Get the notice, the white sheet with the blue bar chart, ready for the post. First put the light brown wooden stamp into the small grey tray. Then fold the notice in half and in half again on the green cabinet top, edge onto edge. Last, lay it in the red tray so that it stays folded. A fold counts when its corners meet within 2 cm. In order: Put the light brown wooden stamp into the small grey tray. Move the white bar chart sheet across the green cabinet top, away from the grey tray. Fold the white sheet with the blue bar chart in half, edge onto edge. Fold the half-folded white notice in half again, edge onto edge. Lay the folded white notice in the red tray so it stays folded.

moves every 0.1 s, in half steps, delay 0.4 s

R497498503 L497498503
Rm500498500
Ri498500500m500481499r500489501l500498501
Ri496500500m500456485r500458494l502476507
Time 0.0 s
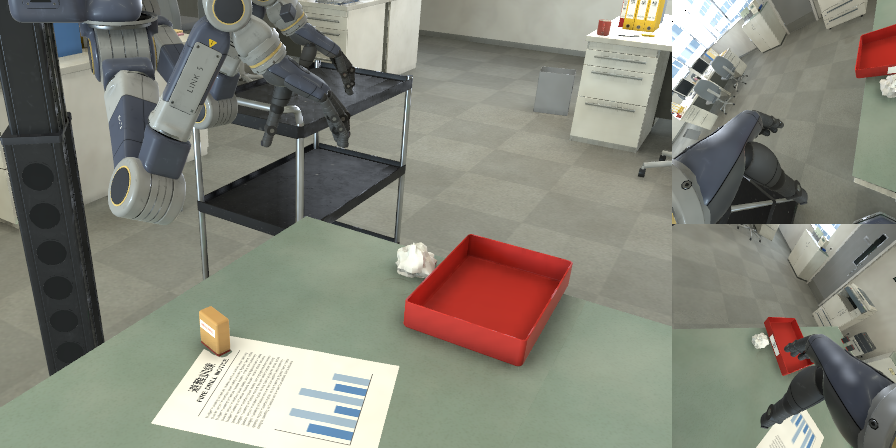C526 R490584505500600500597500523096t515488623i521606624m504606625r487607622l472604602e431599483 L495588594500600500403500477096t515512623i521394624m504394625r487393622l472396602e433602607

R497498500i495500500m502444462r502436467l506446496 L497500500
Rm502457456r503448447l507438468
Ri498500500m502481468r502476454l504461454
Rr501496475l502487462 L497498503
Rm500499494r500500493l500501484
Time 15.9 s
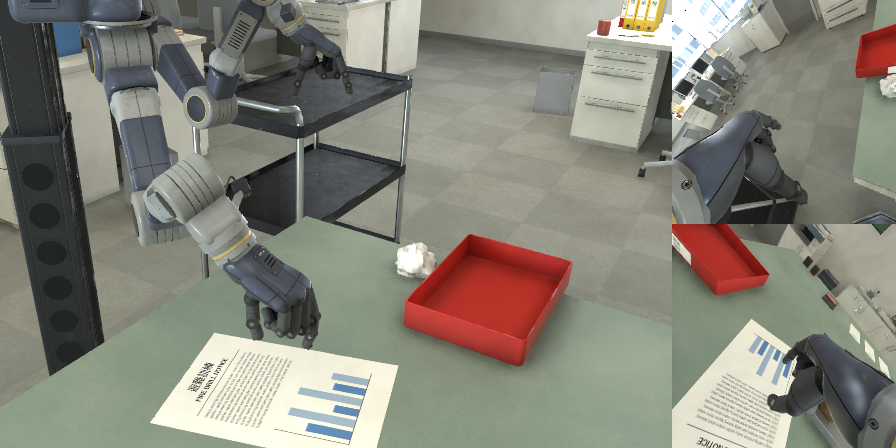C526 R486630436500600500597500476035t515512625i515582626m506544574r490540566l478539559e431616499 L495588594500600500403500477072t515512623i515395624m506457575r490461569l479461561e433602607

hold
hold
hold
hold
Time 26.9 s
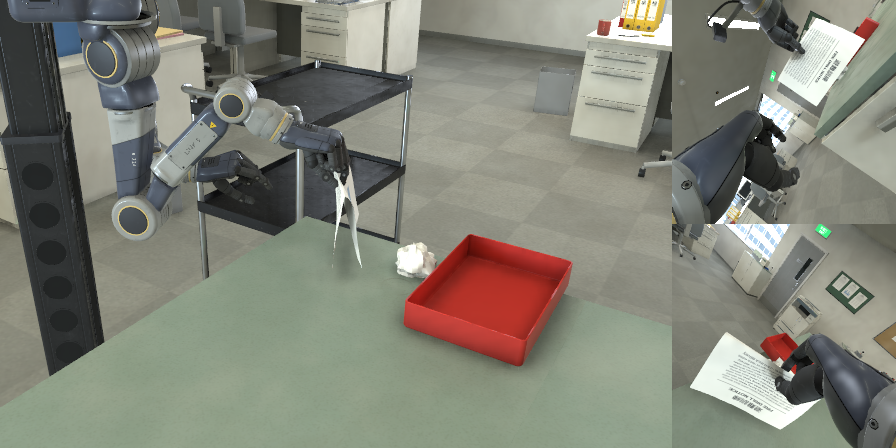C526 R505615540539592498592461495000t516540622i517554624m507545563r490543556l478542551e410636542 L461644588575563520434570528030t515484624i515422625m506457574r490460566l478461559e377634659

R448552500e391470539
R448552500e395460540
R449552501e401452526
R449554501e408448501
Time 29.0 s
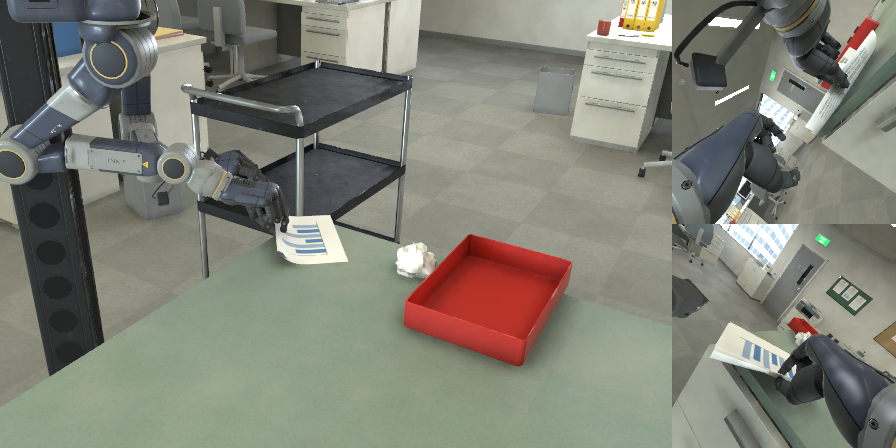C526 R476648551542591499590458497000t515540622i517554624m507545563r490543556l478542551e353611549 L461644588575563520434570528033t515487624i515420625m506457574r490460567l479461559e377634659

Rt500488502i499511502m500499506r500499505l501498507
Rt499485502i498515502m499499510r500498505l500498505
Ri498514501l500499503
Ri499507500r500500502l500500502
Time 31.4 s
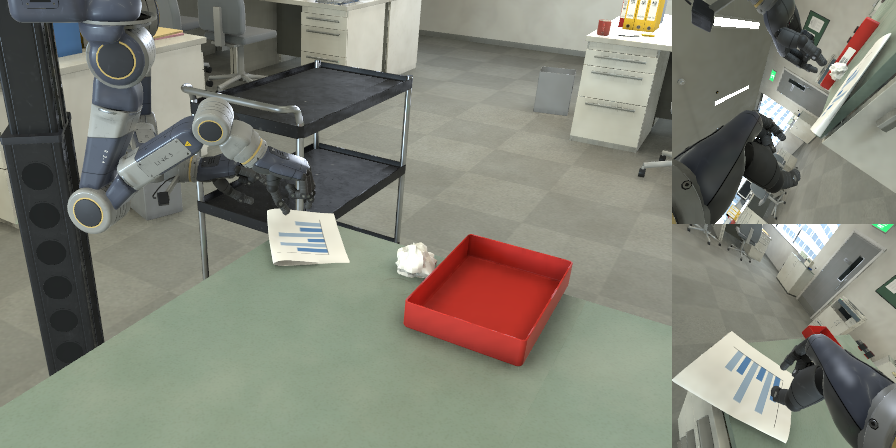C526 R486633546517598507596482521016t515525624i515568625m506543574r490540566l479540559e389634544 L461644588575563520434569528033t515487624i515420625m506457574r490460567l479461559e377634659

R519502482508468514500t500499500i500501500m500500501
R519502482508470514500t500503500i500497500m501500500
R519500482507470513500t500498501i500502501m500500501e565482470
R520498484505472512500t500501500i500499500e540484438
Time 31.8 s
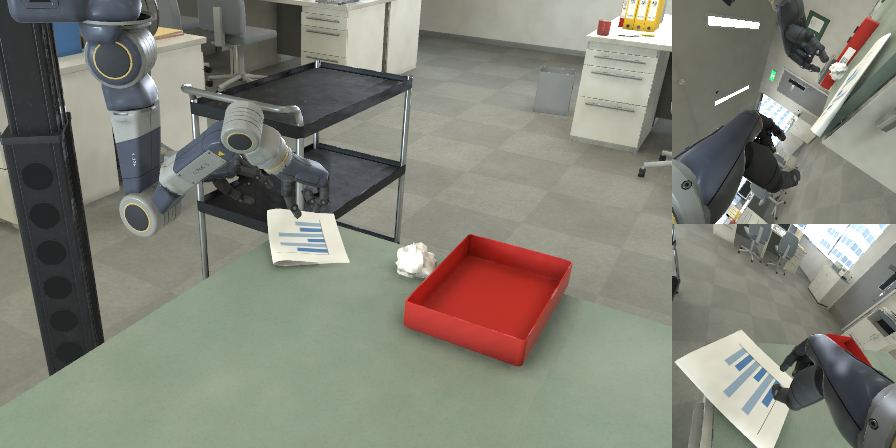C526 R490633543503599515589490544012t515528624i515566625m506543574r490540566l479540559e413636546 L461644588575563520434569528033t515487624i515420625m506457574r490460567l479461559e377634659

R518500484505474512500t500499500i500501500e524484420
R516502485507474513500i499499500e520480419
R518502484507472513500e524472420
R520502481507470513500t500501500e530464423
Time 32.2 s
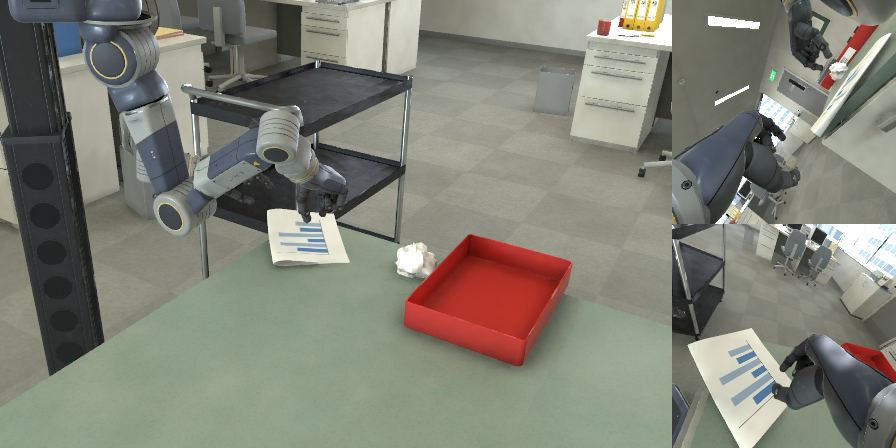C526 R495633539489597520577496564011t515528624i516566625m506543574r490540566l479540559e431632542 L461644588575563520434569528033t515487624i515420625m506457574r490460567l479461559e377634659

R522502482508468514500t501506499i501495499m500500499r500500499l500500499e535458429
R520504487508472512500t500501500i500499500m500501500r500500501l500499500e532458443
R512510495e514476468
R504512504500498500500r500500501l500500501e499494490
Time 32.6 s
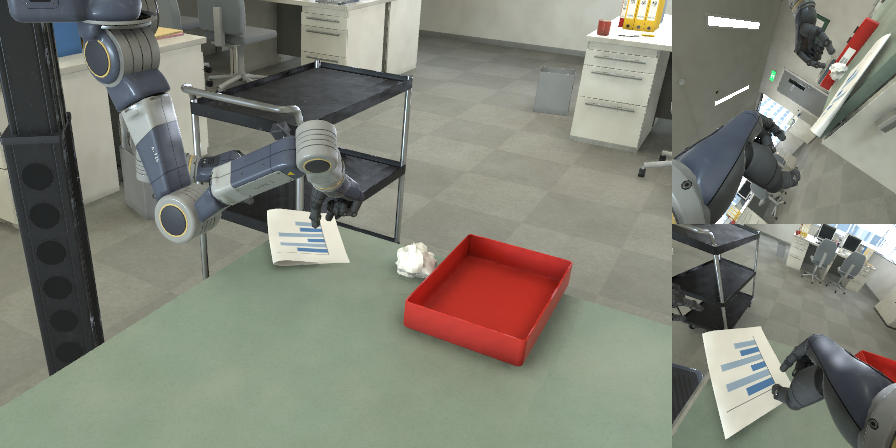C526 R498634535474594521561500579011t515528624i515565626m506543574r490540566l479540559e436627524 L461644588575563520434569528033t515487624i515420625m506457574r490460567l479461559e377634659

R498506507e499502499
hold
hold
Rm500499500
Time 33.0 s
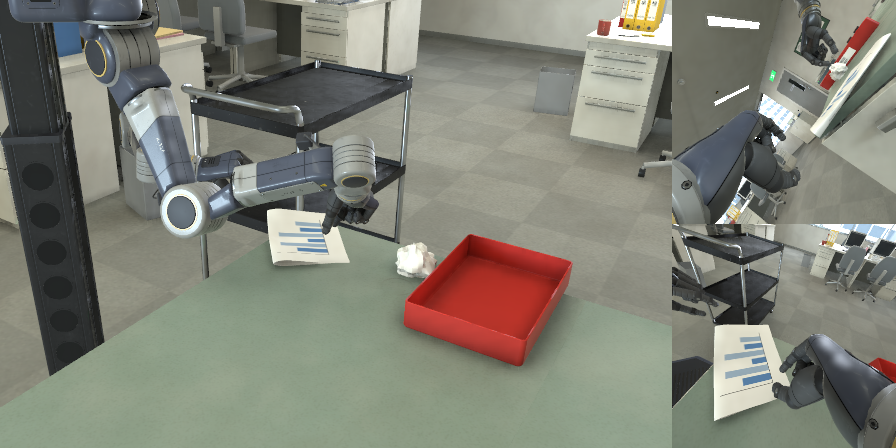C526 R502636532464591520548500588009t515530624i515564625m506544574r490540566l479539559e442619512 L461644588575563520434569528033t515487624i515420625m506457574r490460567l479461559e377634659

hold
hold
hold
R496498501
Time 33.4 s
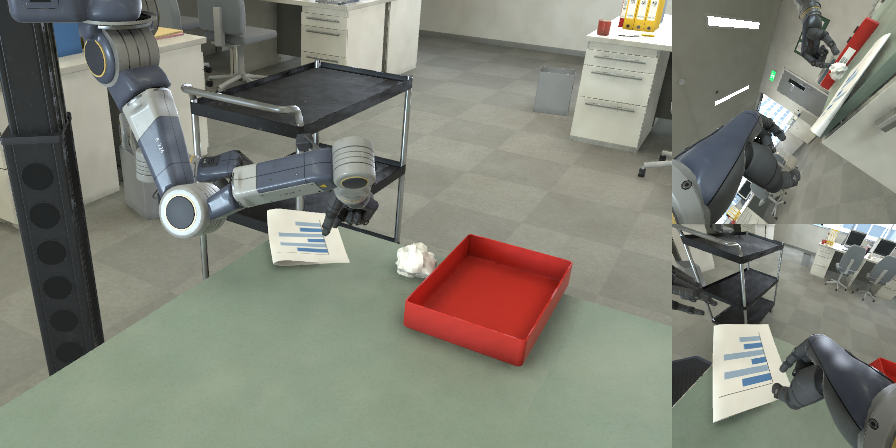C526 R502636533464591520549500587010t515529624i515564626m506544574r490540567l479539560e442620512 L461644588575563520434569528033t515487624i515420625m506457574r490460567l479461559e376634659

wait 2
R500522503500502500500e490502493 L499512460489492491500
R501548504500504500500e480506494 L499526419479484481500
R501554504500506500500e480510502 L501530404475482476500
R500548503 L503530412477484478500
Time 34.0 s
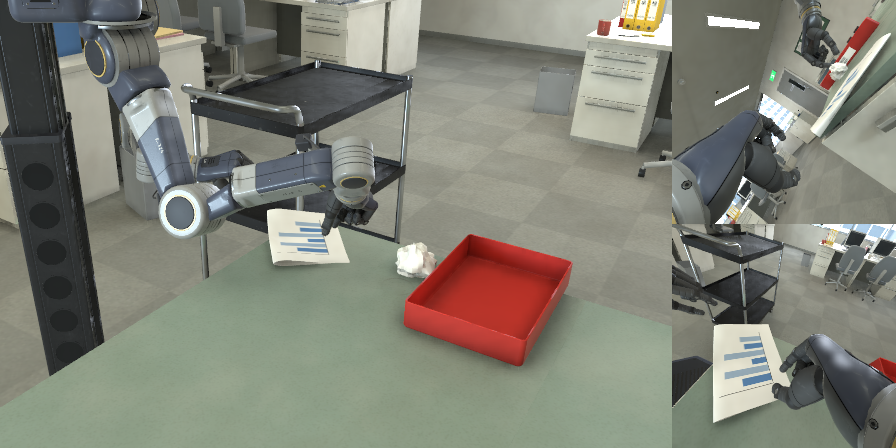C526 R502636533464591520549500587010t515529624i515564626m506543574r490540567l479539560e442620512 L461644588575563520434569528033t515487624i515420625m506457574r490460567l479461559e377634659

R498540504 L517518448486488485500
R498532504 L533506483495494494500
R497518503 L545502502
Ri500501500 L546500509t500495500i500504500
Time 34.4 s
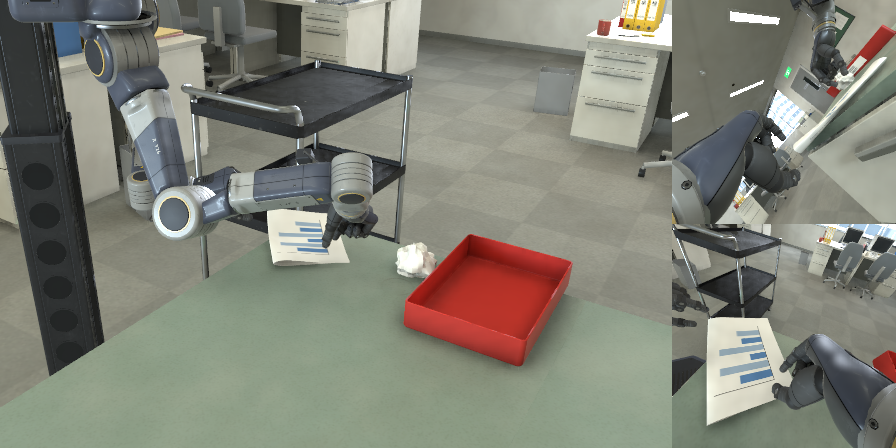C526 R502645534465591521551500586010t515529624i515564626m506543574r490540567l479539560e439621512 L461648574580557520441580512033t515487624i515420625m506457574r490460567l479461559e387636644

L528500507t500494500i500505500
Lt500491500i500509500
Rt499500501 L499502501t500489500i500512500
Ri499501500 L497502503t500497500i500505500
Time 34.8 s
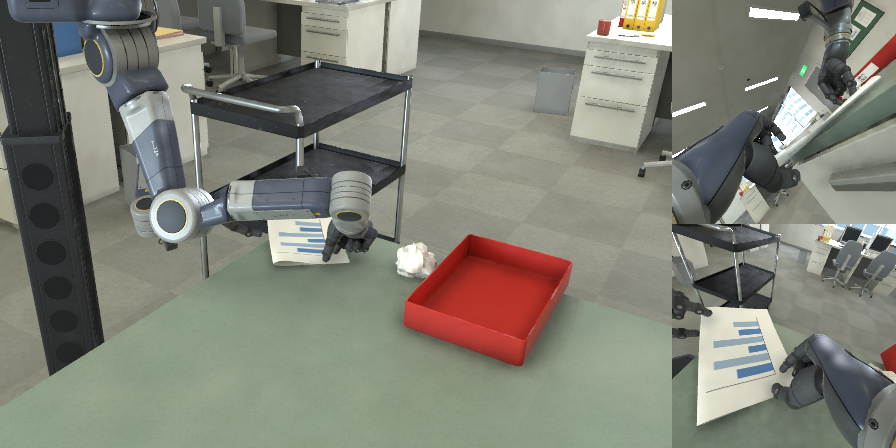C526 R503651534465591521551500586009t516529624i515564625m506543574r490540567l479539560e437622513 L468651567583552521446584503033t515487624i515420625m506457574r490460567l479461559e394634633

Rt498499501i499501500 L497502503t500497500i500505500
R496508504 Lt500497500i500505500
hold
Rt497498500 L499500501t500496500i500506500
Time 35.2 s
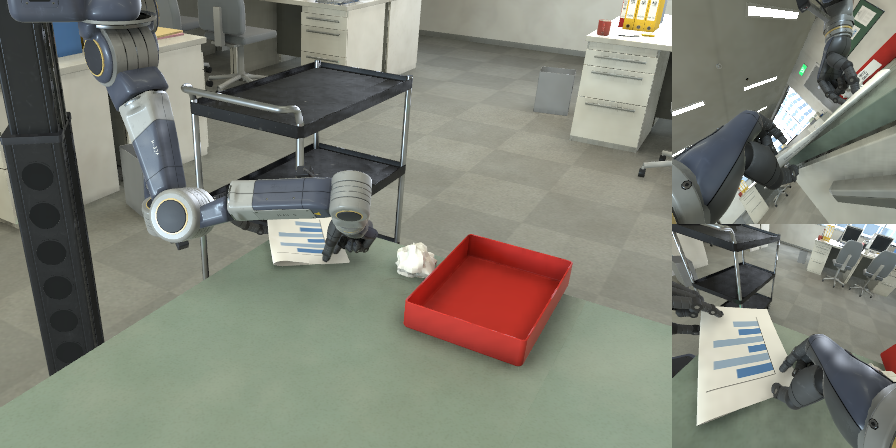C526 R503651534465591521551500586009t516529624i516564625m506543574r490540567l479539560e437622513 L472651567583552521446584504020t515478624i515429626m506457574r490460567l479461559e395634633

Lt499496500i500506500
Lt499496500i500506500
Lt500496500i501506500
Rt496498500i499502501 Lt500495500i501506500
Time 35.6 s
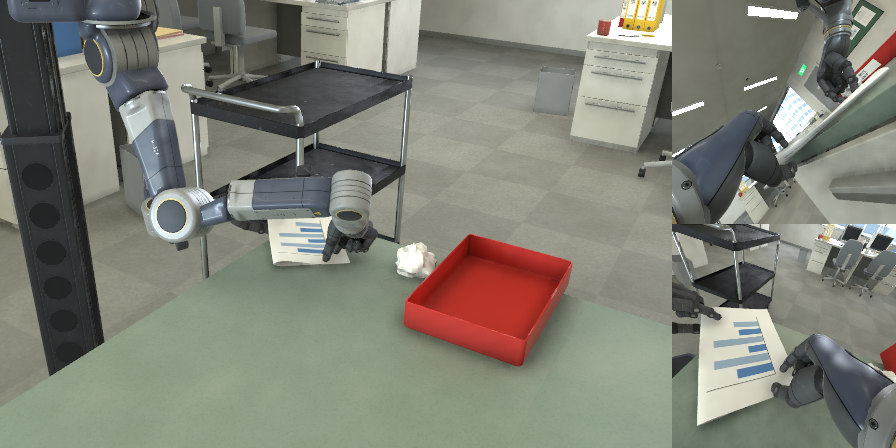C526 R503651534465591520551500586009t516530625i515564625m506543574r490540567l479539560e437622513 L472651568583552521446584504013t515474624i515435626m506457574r490460567l479461559e394634633

Lt500495500i501506500
L497498503t500495500i501506499
Lt500495500i501507498
Lt500495500i501506498
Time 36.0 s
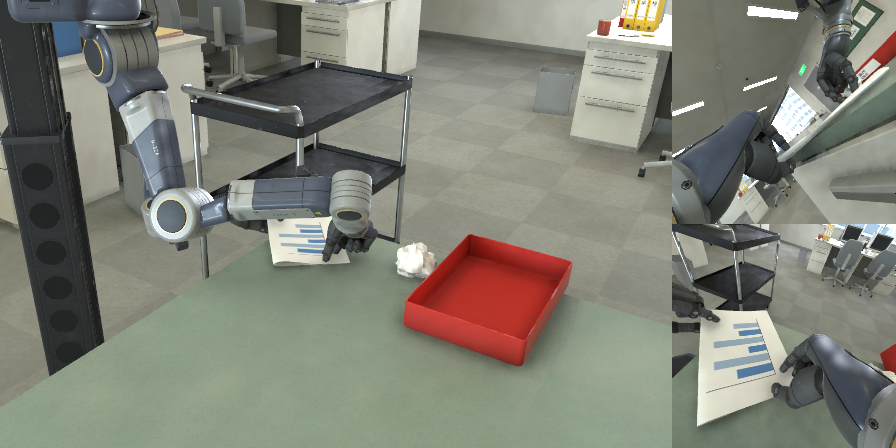C526 R503651534465591520551500586009t516529624i515564625m506543574r490540567l479539560e437622513 L472652568583552521446584504005t515469624i516442626m506457574r490460567l479461559e394634633

Ri499503500 Lt500495500
Lt500494499i500503499
Rt496498501i499504501 Lt500492499
L499494499504502499500t500493499i499500500
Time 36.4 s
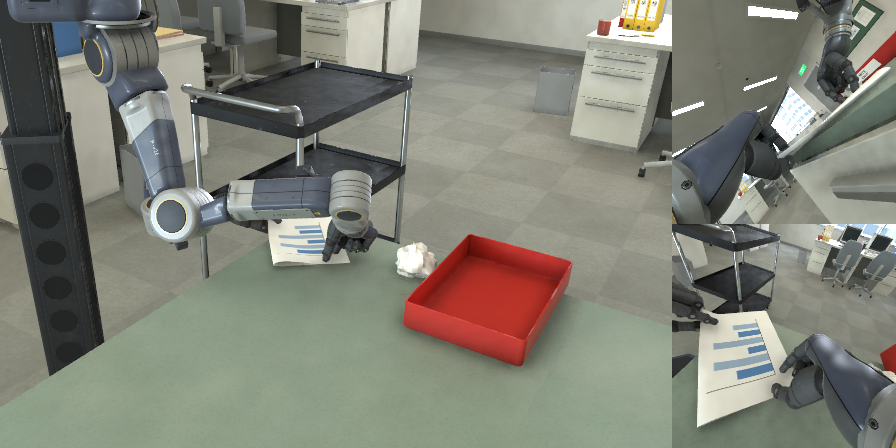C526 R503651534465591521551500586009t516529624i515564625m506543574r490540567l479539560e437622513 L472651568583552521446584504000t515464625i517449625m506457574r490460567l479461559e394634634

L499486496519502494500t501492498i501505499m500500499r500500499
Rt495497500 L499480496530504491500t501489496i502511496m500500497r500500497l500500498
L500478494534504490500t502486495i503515495
Ri499503500 L499478493536504491500m500500497r500500497l501500497
L499480490536506491500m500500497r500500497
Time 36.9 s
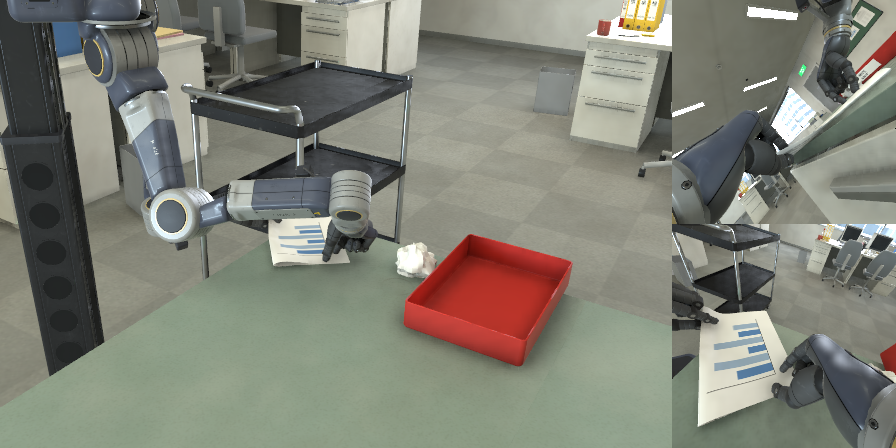C526 R503651534465591521551500586009t516530625i515564626m506543574r490540567l479539560e437622513 L472651568583552521446584505000t515461625i516447626m506457574r490460567l479461559e394634634

L499482490536508494500m500500497r500500497l501500497
L499480490535506497500m500500497r500500497
L500478489535506497500m500500497r500500497l500500498
L500480489535508497500m500500497r500500497l500500498
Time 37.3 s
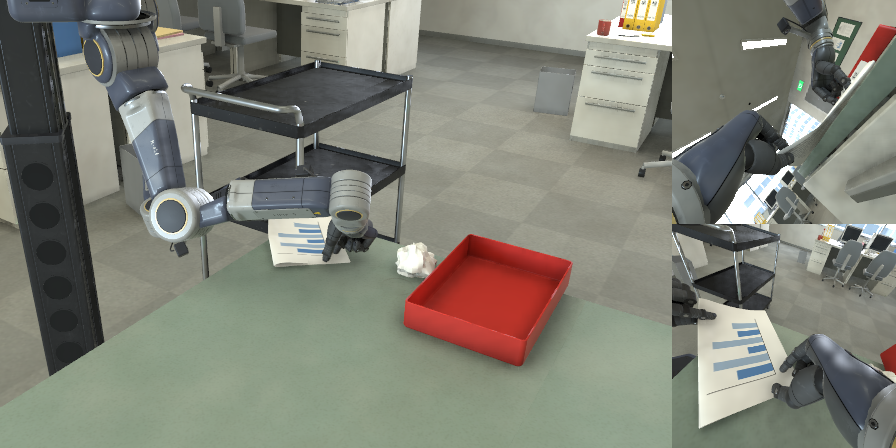C526 R503651534465591521551500586010t515529624i515564626m506543574r490540567l479539560e437622513 L472646567587539530453583528000t516461625i518449626m506457571r490460564l479461557e395634634

L499484490530506497500m500500497l500500498
L499492496516504496500m500500497r500499498l500499498
Rt495497500
L499498501m500499498
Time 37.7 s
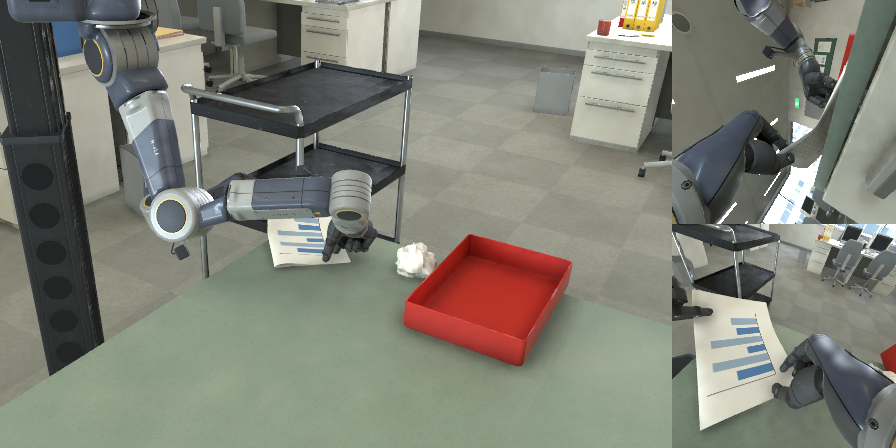C526 R503651534465591521551500586010t515529624i515565625m506543574r490540567l479539560e437622513 L472641564590527535457574552000t516461625i519449626m506456568r490460560l479461554e394634636

Ri500503500 Lr499499499l500499499
Rt495497501 L499498499506502500500
L499494493520506501500r499499499l500499499
Rt498500500i500499500 L501490486531510498500r500498499
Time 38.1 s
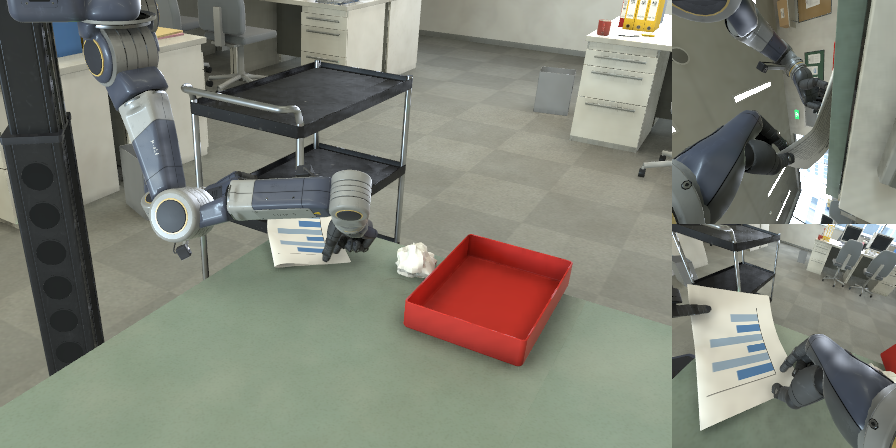C526 R503651534465591521551500586010t515529624i515565625m506543574r490540567l479539560e437622513 L472639563591520536461566564000t516461625i519449626m506456564r491460558l479460552e394635637

Rt500505499i501493499m500500498r500500498l500500498 L501490483534510498500
Rt500509497i501488497m500500497r500500497 L501492483535510500500
Rt500510497i501489497m500500497l501500497 L501492483537512498500
Rt498498500i499504501m500500502r500500501l500500501 L502492485535514500500
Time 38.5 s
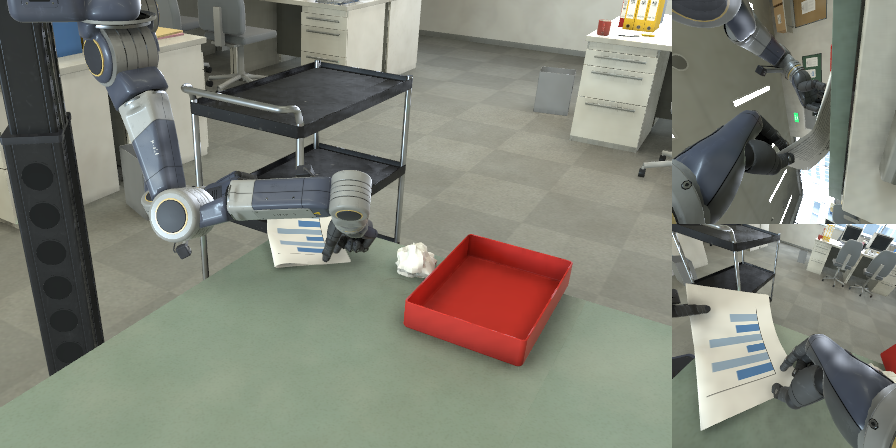C526 R503651534465591521551500586011t515529624i515567625m506543574r490540567l479539560e437622513 L472638562592518535462562569000t516461625i519449626m506455563r490459557l478459551e393635638

Rt498493502m500500502 L503492483534516501500
Rt497490503l500500502 L502494482531518501500
Rt497490503i499508502m500501501 L502494482531520501500t501484495
Rt497490502i499508502 L502496482532520503500
